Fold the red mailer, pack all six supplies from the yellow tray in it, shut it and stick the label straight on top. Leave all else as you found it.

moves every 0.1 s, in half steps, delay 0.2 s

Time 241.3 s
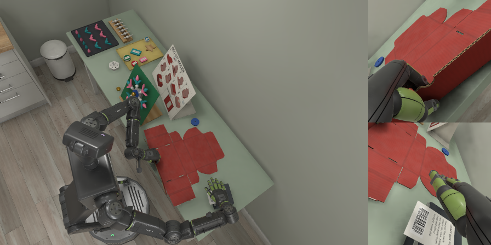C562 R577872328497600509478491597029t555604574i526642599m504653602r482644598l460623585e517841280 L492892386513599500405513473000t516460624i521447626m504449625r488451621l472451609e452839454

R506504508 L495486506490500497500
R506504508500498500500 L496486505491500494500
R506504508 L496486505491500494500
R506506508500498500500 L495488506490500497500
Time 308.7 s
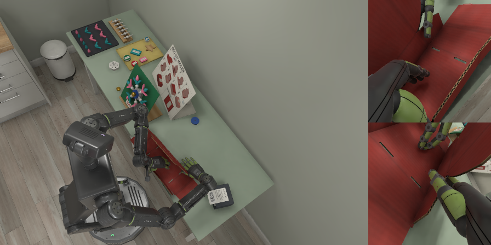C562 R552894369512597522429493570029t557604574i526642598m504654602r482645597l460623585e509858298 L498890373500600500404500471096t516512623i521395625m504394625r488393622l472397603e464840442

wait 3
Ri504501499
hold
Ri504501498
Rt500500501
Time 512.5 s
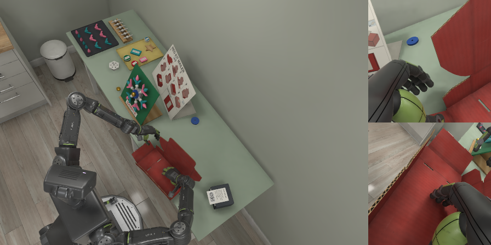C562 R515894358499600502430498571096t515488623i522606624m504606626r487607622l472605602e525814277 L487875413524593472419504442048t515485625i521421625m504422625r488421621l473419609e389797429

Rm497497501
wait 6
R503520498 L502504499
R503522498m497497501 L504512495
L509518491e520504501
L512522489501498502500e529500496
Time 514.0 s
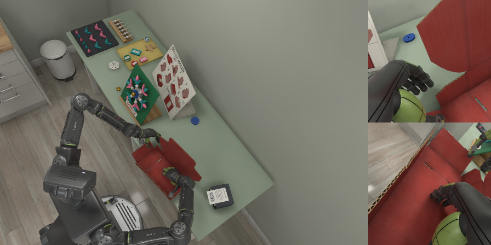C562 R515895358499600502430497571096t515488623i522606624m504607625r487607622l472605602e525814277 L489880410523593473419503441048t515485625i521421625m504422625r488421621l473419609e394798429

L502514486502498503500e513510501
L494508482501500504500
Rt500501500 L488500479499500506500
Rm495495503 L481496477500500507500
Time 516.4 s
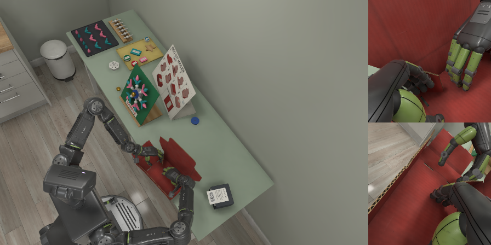C562 R515895359499600503430497571096t516491623i522606624m504607625r487607622l472605602e525814277 L493887383530590468409517461047t515485625i521423625m504423625r488421621l473419609e412799425

Lm500498500
Rt500502501m496493502
hold
L503500500m500498501
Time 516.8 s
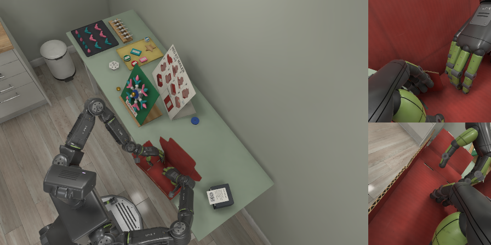C562 R515895359499600503430497571096t515491623i522606624m504607625r487607622l472605602e525814277 L494887383531590468409517461048t515485625i521422625m504423625r488421621l473419609e413799425

Lm500497501
Rt500501500
hold
hold
hold
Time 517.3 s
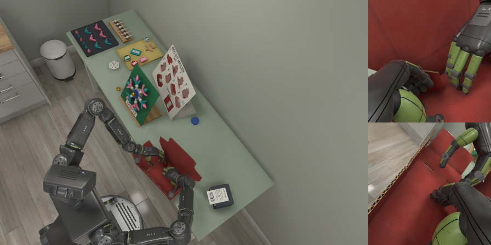C562 R515895359499600502430498571096t515491623i522606624m504607625r487607622l472605602e525814277 L495887383531590468409517461048t515485625i521422625m504422626r488421621l473419609e413799425

Lm500498500
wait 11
Lm500498499
hold
hold
hold
Rm496493503 Lm500499501
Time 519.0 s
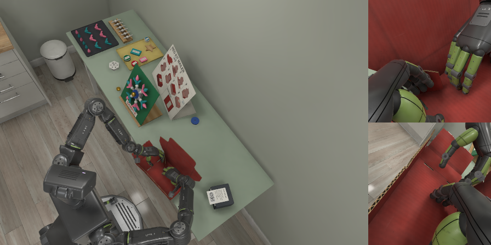C562 R515895359499600502430497571096t515491623i522606624m504607625r487607622l472605602e525814277 L495887383531590468409517461048t515485625i521422625m504422625r488421621l473419609e413799425

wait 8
Rm496493502
hold
hold
hold
Rt501502500
hold
hold
Rt501502501
hold
hold
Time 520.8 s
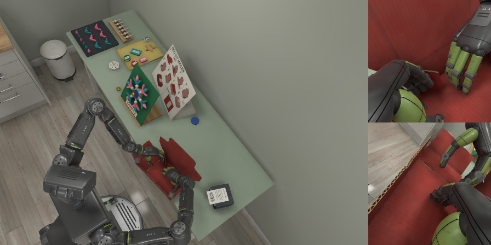C562 R515895359499600503430497571096t516491623i522606624m504607625r487607622l472605602e525814277 L495887383531590468409517461048t515485625i521422625m504421625r488421621l473419609e413799425

Lm500500501
Rt500502500
Rt500501500
Lm500500499
hold
Lm500499499
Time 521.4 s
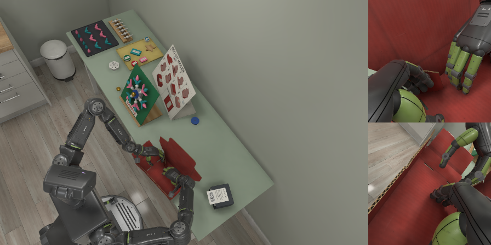C562 R515895359499600502430497571096t516491623i522606624m504607625r487607622l472605602e525814277 L495887383531590468409517461048t515485625i521422625m504422626r488421621l473419609e413799425

hold
Lm500498500
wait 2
Lm500498501
hold
Lm500498501
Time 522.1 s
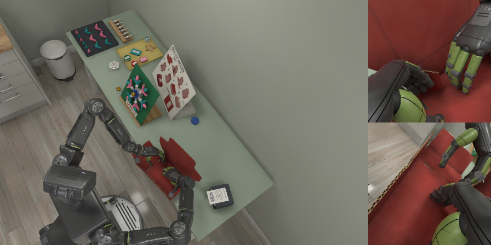C562 R515895359499600502430497571096t516491623i522606624m504607625r487607622l472605602e525814277 L495887383531590468409517461048t515485625i521422625m504422625r488421621l473419609e413799425

hold
Rt500502501 Lm500498500
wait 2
Rt500501500
hold
Rm497492503
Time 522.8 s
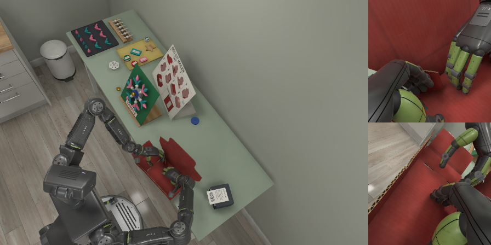C562 R515895359499600502430498571096t516491623i522606624m504607625r487607622l472605602e525814277 L495887383531590468409517461048t515485625i521422625m504421625r488421621l473419609e413799425

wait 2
L501500502499500498500
L501498502496500498500m500499500e498500501
L502498503493502497500e500496500
L504500502493502497500e502498499
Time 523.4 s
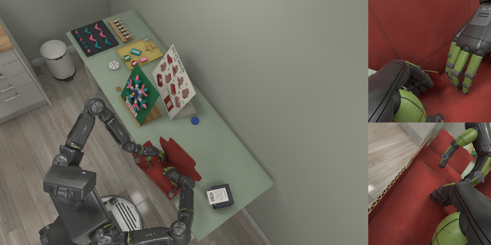C562 R515895359499600503430497571096t516491623i522606624m504607625r487607622l472605602e525814277 L495887383531589467409517461048t515485625i521422625m504421625r488421621l473419609e413799425

Le500502500
Rm496492502 L502502499497500500500
hold
hold
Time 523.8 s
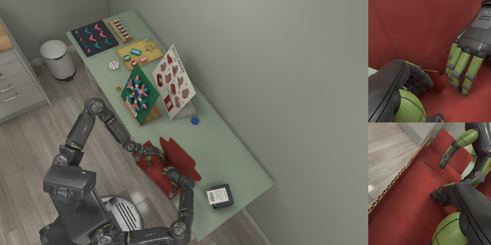C562 R515895359499600503430497571096t516491623i522606624m504607625r487607622l472605602e525814277 L495887383532587464409517461048t515485625i521422625m504421625r488421621l473419609e413799425

hold
hold
L501500502
L502500503
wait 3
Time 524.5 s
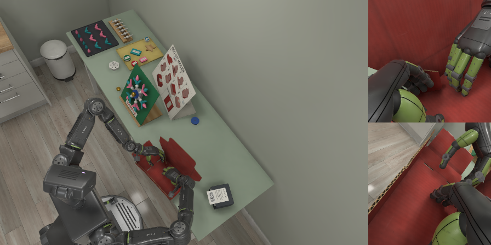C562 R515895359499600503430497571096t516491623i522606624m504606625r487607622l472605602e525814277 L495887383532587463409517461048t515485625i521422625m504422625r488421621l473419609e412799425

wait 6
Lm500499499
hold
hold
hold
Lm500498501
hold
hold
hold
Lm499498500
hold
hold
hold
hold
Rm496493503
hold
Lm500499501
hold
Lm501499500
hold
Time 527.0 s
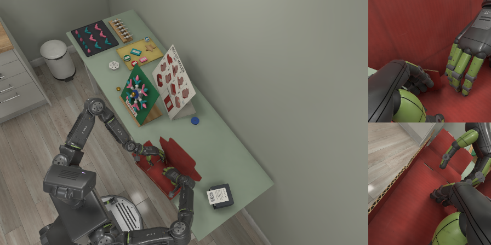C562 R515895359499600503430497571096t516491623i522606624m504607626r487607622l472605602e525814277 L495887383533587463410517461048t515485625i521422625m504421626r488421621l473419609e412799425

Rm496492502
Lm500499500
hold
hold
Rm496493502
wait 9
Lm500499500
Lm500499500
Lm500499500
Lm500500499
Lm500500499
Lm500499500
Lm500499501
hold
hold
hold
hold
hold
hold
L495498503501500502500
L489494505502502503500
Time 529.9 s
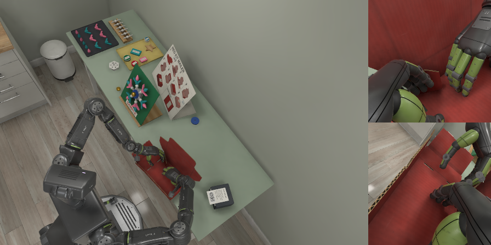C562 R515895359499600502430497571096t516491623i522606624m504606625r487607622l472605602e525814277 L495887383533587463410517461048t515485625i521422625m504422625r488421621l473419609e412799425

L481490508502502503500e480488502
L476488507505502504500m500499500e469492508
L473482514507504503500e463490509
L477476519508508501500r500499500l500499500e459484507
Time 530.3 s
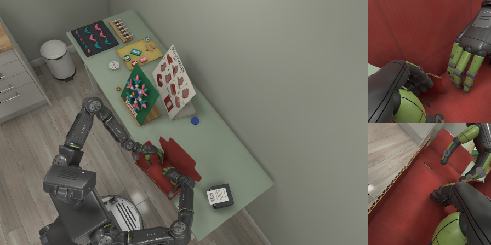C562 R515895359499600502430497571096t516491623i522606624m504607625r487607622l472605602e525814277 L492886385531588464409516462048t515485625i521422625m504422625r488421621l473419609e410798425

L477474523512510499500
L475474523513510498500t500502500i500498500m500499500r500498500l500498500
L475472523514510495500r500499500
L467472523515512494500t500503500i500497500m500497500r500498500l500497500
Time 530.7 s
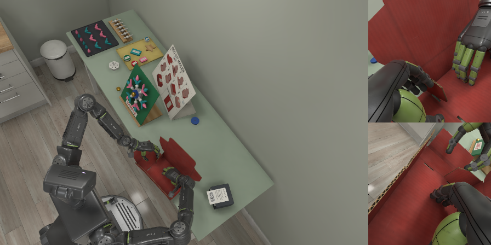C562 R515895359499600502430497571096t515491623i522606624m504606625r487607622l472605602e525814277 L486881389529591470407519469049t515485625i521422625m504421625r487420621l473418609e401795427

L457474523516516491500r500498500
L449474521516516488500t500503500i500497500m500496500r500497500l500497500
L449476521518516487500t500503500
L453474521520518486500t500505500i500496500m500496500r500496500l500497500
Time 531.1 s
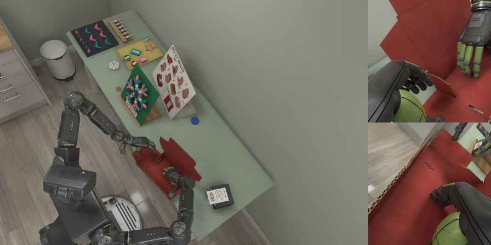C562 R515895359499600502430497571096t516491623i522606624m504606625r487607622l472605602e525814277 L478875394532592477406528481054t515488625i521418625m504418625r487418621l473415609e389791428

L457472518518518487500
Rm497493503 L459470515517516486500t500505500i500495500m500495500r500494500l500496499
L468468510517514483500t500506500i500494500m500494500r500494500l500495499
L479470508517512483500i500494500m500495500r500494500l500497499
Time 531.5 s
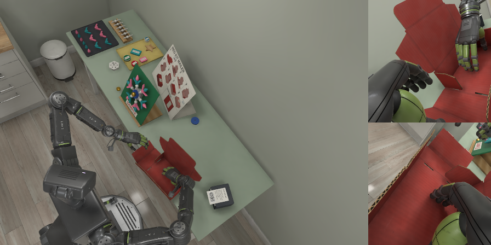C562 R515895359499600502430497571096t515491623i522606624m504606625r487607622l472605602e525814277 L468869399539591486408539497063t515492625i521414625m504414625r487414621l473411609e369795427

L487476506514510485500t501506500i500494500m500495500r500495500l500496499
L492484503509508489500l500497499
Rm497493502 L497492502505504494500
hold
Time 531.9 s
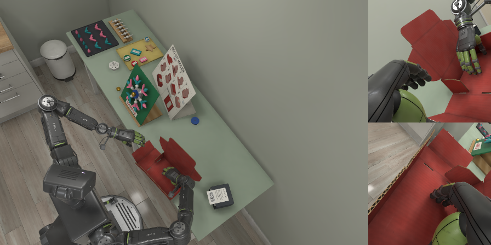C562 R515895359499600503430497571096t515491623i522606624m504606626r487607622l472605602e525814277 L463863400550586492414550510077t515499625i521407626m504407625r487406622l473406607e354801425

hold
hold
hold
hold
hold
Rm497494502
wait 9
L504498502
L503496505500498500500
L503494510500494497500
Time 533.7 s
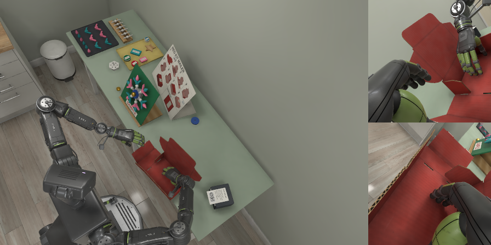C562 R515895359499600503430497571096t515491623i522606624m504606625r487607622l472605602e525814277 L463862400551586493415552512080t515501625i521406626m504406625r487406622l473405607e351803424

L502494516501492494500
L501490522501488494500
L500490524499486496500e481516494
L501488526498484494500e477528495
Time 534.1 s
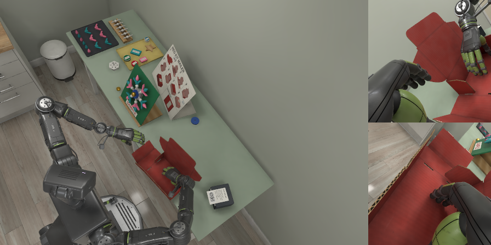C562 R515895359499600503430497571096t515491623i522606624m504606625r487607622l472605602e525814277 L463861403553584495416554509080t515501625i521406626m504406625r487406622l473405607e350804423

L502490528499484491500e477532495
L501492526500484493500e479534495
L502496523497484495500e482540496
Rm497495503 L504498519495484496500e486544498
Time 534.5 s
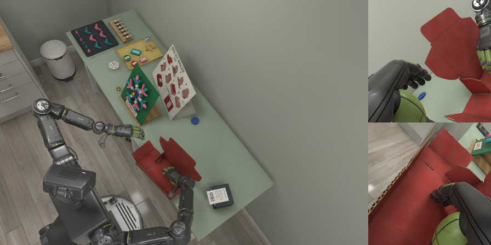C562 R515895359499600503430497571096t515491623i522606624m504606625r487607622l472605602e525814277 L463858409558582501418558499080t515501625i521406626m504406625r487406622l473405607e345809422

L506502513496486498500e493546500
L510506503496490501500e501550504
L514512492495494503500e509552506
L516512481493500505500e515550507
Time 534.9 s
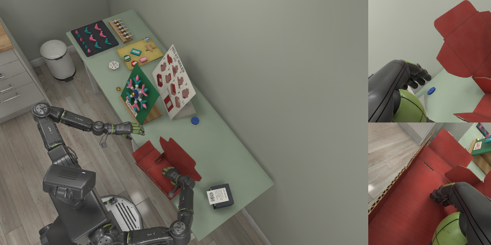C562 R515895359499600503430497571096t515491623i522606624m504606626r487607622l472605602e525814277 L463858413560580505421560488080t515501625i521406626m504406625r487406622l473405607e342818422

Rm497494502 L522512472495504506500e523546511
R502524496 L524516461495510511500e529544514
L524512451498514511500e536536513
L522514445499518513500e540530515
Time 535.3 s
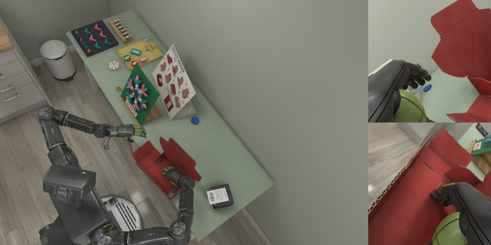C562 R515895359499600503430497571096t515492623i522606624m504606626r487607622l472605602e525814276 L466861409557582502419557484080t515501625i521406626m504406625r487406622l473405607e345829423

Rm497495501 L520512442502522513500e543522516
L516510440502526513500e545516515
L512508440504526512500e545508515
L508508443506526513500e542506514
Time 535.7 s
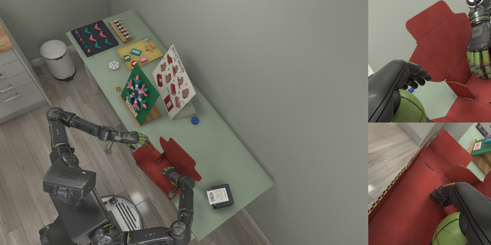C562 R515895359499600503430497571096t515492623i522606624m504606625r487607622l472605602e525814277 L470864397549587495413549496080t515501625i521405626m504406625r487406622l473405607e354836426

L505504448506524513500e540502511
L502504454505522511500e534496510
Rt501500500m497495503 L499506461506520508500e529496509
Rm497495503 L498504470505516507500e523496508
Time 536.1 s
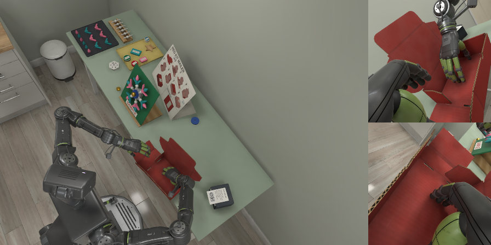C562 R515895359499600502430498571096t515491623i522606624m504606625r487607622l472605602e525814277 L471866385539591490410541514080t515501625i521405626m504406625r487406622l473405607e363837429

L498502480503512505500
L499500488502508503500
L502500496
hold
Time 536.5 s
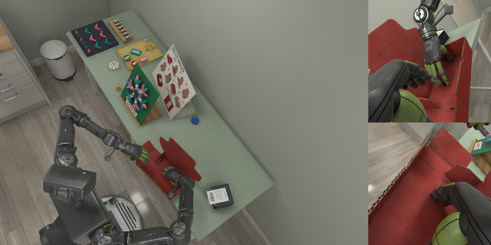C562 R515895359499600503430498571096t515492623i522606624m504607625r487607622l472605602e525814277 L470867378533594489410535527080t515501625i521405626m504406625r487406622l473405607e369837431

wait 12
Rm498495502
hold
hold
hold
hold
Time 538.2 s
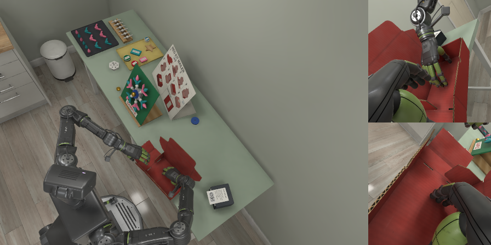C562 R515895359499600503430498571096t516491623i522606624m504606625r487607622l472605602e525814277 L470867377533594489411535529080t515501625i521405626m504406625r487406622l473405607e369837431

hold
Rm497495502
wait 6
Rt500501499
hold
Rt501501500
hold
hold
hold
Rm496494503
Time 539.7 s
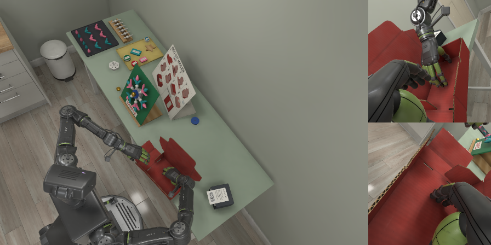C562 R515895359499600502430498571096t516491623i522606624m504607625r487607622l472605602e525814277 L470867377533594489411535529080t515501625i521405626m504406625r487406622l473405607e369837431

Rt501500500
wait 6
Rm497494502
hold
hold
Rm497495502
hold
hold
hold
hold
hold
Rt502501500m497495501
hold
hold
Rm497495502
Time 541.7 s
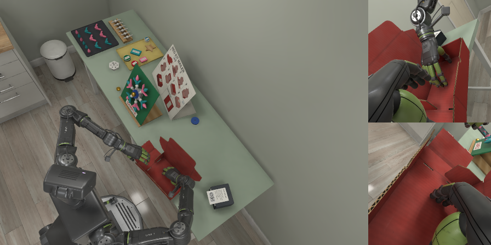C562 R515895359499600503430497571096t516491622i522606624m504606625r487607622l472605602e525814277 L470867377533594489411535529080t515501625i521405626m504406625r487406622l473405607e369837431

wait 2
Rm497494503 L504506495
L505514489500498500500
L503524483500496500500
L503532480500494500500m500499500r500499500l500499500
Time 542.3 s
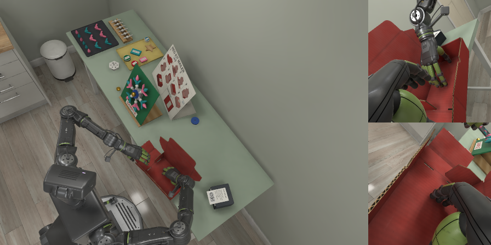C562 R515895359499600502430498571096t516491622i522606624m504607625r487607622l472605602e525814277 L470868376533594489411535528080t515501625i521405626m504406625r487406622l473405607e369837431

L507536485500494500500
Rm497494503 L509534491500494497500i500499500m500499500r500499500
L510532497499494496500
L514530500499492496500
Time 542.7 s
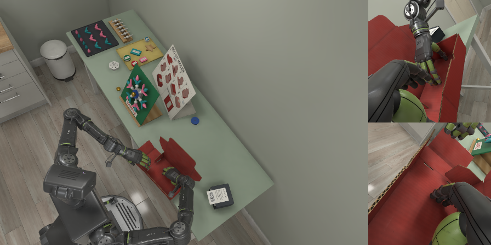C562 R515895359499600503430498571096t516491622i522606624m504607625r487607622l472605602e525814277 L471875373533594490410535525081t515501625i521405626m504405625r487405622l473405607e372842430

L516522508498488494500
L514512517498486494500
Rt500501500 L513504522500484493500
L516502526500484493500
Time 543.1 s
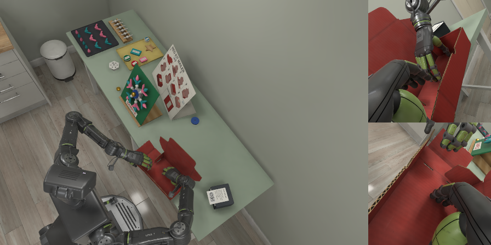C562 R515895359499600503430497571096t517491622i522606624m504607625r487607622l472605602e525814277 L474881374538592492410539518081t515501625i521405626m504405625r487405622l473405607e373849428

L517502524499482491500
L518500522499482491500t499500500r500502500l499500500
L519498521501480492500i500501500r501500500l499498499
L521496519501478492500i500499500r500503500l500501500
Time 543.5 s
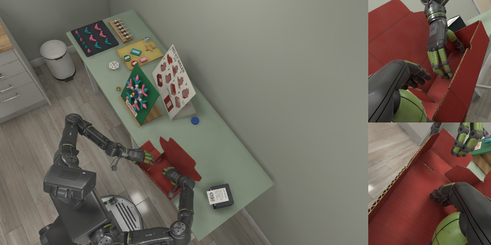C562 R515895359499600503430497571096t517492622i522606624m504607625r487607622l472605602e525814276 L477881379544590497411544506082t516501625i521405626m504405625r487405622l473405607e372852427

L523496518500476490500t499494501i500502501m500501500r500504500l500502501
L526498519500474490500t499488501i500505501m500503500
Rm497493502 L528498515501474494500t500478501i500511501m500506500e534536483
L532498507502474496500t500477500i500511501m500506500e548536481
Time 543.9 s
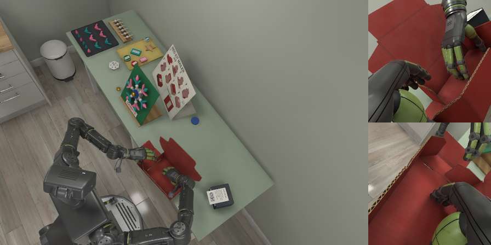C562 R515895359499600503430497571096t516492622i522606624m504607625r487607622l472605602e525814276 L482880383550586505414550491080t516500625i521405626m504406625r488408622l473409609e374859424

L534498500502474499500t501473497i500512500m500507500
L533502494500474503500t500486498i500506500m500503500
L532500487499472506500t499521499i500493498m500498500r500501500
Rt499500501 L533500484497472507500t499523500i500498499m500505500r500509500l500506501
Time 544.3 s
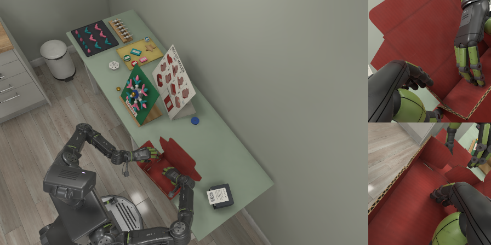C562 R515895359499600503430497571096t517492622i522606624m504606625r487607622l472605602e525814277 L488880385550586515418552474041t516473624i521420627m504413625r488409622l473409608e384867420

L529502479495474511500t500528498i500494499m500499500r500502500l500501500
Rt499500500 L523502477493476515500t501516498i500498500m500500499r500501500l499500500
L520502476493480515500t501511498m500498500r500498500l500498500
L515502477494486512500t501500500
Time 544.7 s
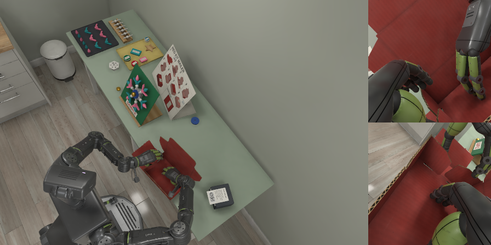C562 R515895359499600502430498571096t517492623i522606624m504606625r487607622l472605602e525814277 L494880382540589521422546457068t514498624i521415626m504414625r488414622l473411609e400875411

L511502480494490509500t501493501
L507502483494492509500t501491502l500501500
L506500484496494505500t501493501
Rt499501500m498494502 L504500488498496504500t502495501i500501500m500502500
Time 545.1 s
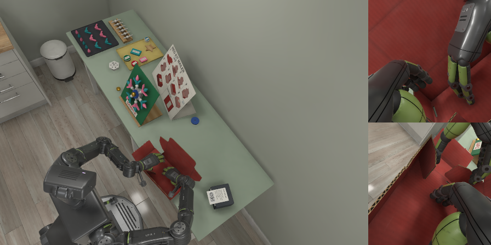C562 R515895359499600503430497571096t516491623i522606624m504606625r487607622l472605602e525814277 L496881377531593521424537447070t513499624i521413626m504413625r488413622l473411609e412877404

L503500493t502490500i500505499m500503499
Lt502483499i500509499m500505499
Lt501502500i500499500m500499500
Rt498500500 Lt500509500
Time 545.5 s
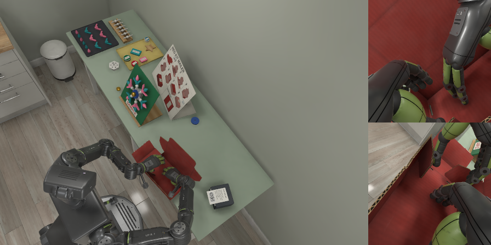C562 R515895359499600502430498571096t516492622i522606624m504607625r487607622l472605602e525814277 L497881375528594520424534445057t515488625i521417625m504416625r488413622l472411609e416878401

Lt500514500
Lt500509499i500498500
L500500503t500506499
L498500504
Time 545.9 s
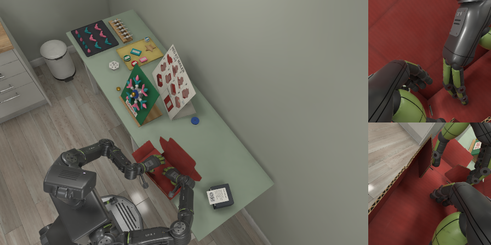C562 R515895359499600502430498571096t516492622i522606624m504607625r487607622l472605602e525814277 L497881375528594520424534445064t515493624i521414626m504414625r488413622l472411609e416878401

Lt500502500
Rm497493502 Lt500501500
Lt500499500
hold
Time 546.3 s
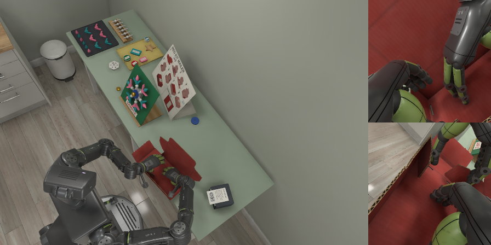C562 R515895359499600502430498571096t516492622i522606624m504607625r487607622l472605602e525814277 L497881375528594520424534445067t515497624i521414625m504414625r488413622l472411609e416878401

Lt500498501
hold
Rm498493503 Lt501498501
hold
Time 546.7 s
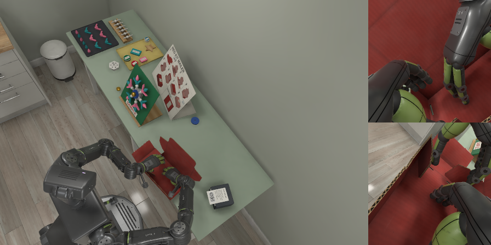C562 R515895359499600502430498571096t516492622i522606624m504607625r487607622l472605602e525814277 L497881375528594520424534445066t514495624i521414625m504414625r488413622l472411609e416878401

Rt498501500 Lt501499500
hold
Lt501500499
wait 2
Rm498492502 L500500500
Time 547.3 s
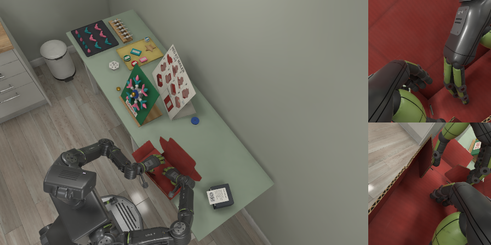C562 R515895359499600503430497571096t516492622i522606624m504607625r487607622l472605602e525814277 L497881375528594520424534445063t515492625i521414625m504414625r488413622l472411609e416878401

Lt500501500
hold
Rt498501500m498492503
Lt500502500
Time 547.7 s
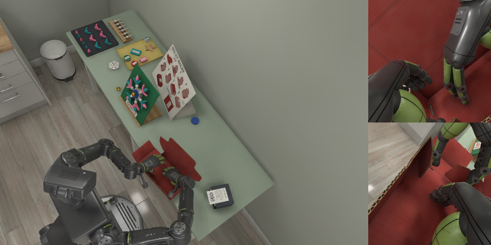C562 R515895359499600502430498571096t516492622i522606624m504607625r487607622l472605602e525814277 L497881375528594520424534445063t515492624i521414625m504414625r488413622l472411609e416878401

hold
hold
Rt498500500
hold
hold
Rt498501500m497491502 Lt499501500
hold
hold
hold
Rm498491503
hold
Lt501500500
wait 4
Lt501500501
Rt499501500
hold
hold
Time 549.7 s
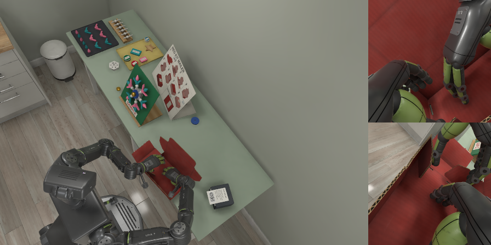C562 R515895359499600503430497571096t515492622i522606624m504607625r487607622l472605602e525814277 L497881375528594520424534445064t515493624i521414625m504414625r488413622l472411609e416878401

hold
Lt501501499
hold
hold
hold
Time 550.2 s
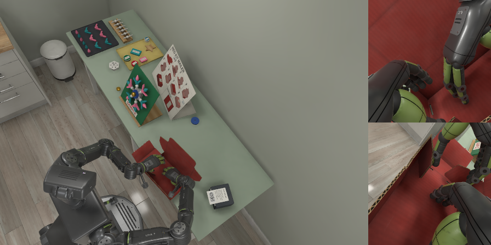C562 R515895359499600503430497571096t515492622i522606624m504607625r487607622l472605602e525814277 L497881375528594520424534445063t515492625i521414625m504414625r488413622l472411609e416878401

Lt500501500
hold
hold
Lt499501500
Rt500501500m498490502
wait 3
Rm498490503
Rt500501501 Lt500499500
